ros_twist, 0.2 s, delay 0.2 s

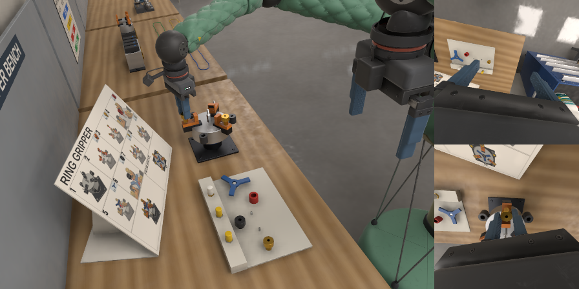R 907 -226 153, 0 0 -100, 32 -95 0, 24. L 655 301 376, 0 0 -100, 0 100 0, 110. Camera 964 657 686, -13 -78 -61, -97 24 -10

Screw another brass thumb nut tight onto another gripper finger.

right_twist: {linear: {x: 0.002, y: -0.001, z: -0.001}, angular: {x: 0.00, y: 0.00, z: -2.12}}
right_gripper: {position: 0.000}
left_twist: {linear: {x: 0.000, y: 0.002, z: -0.001}, angular: {x: 0.00, y: 0.00, z: 0.00}}
left_gripper: {position: 0.110}
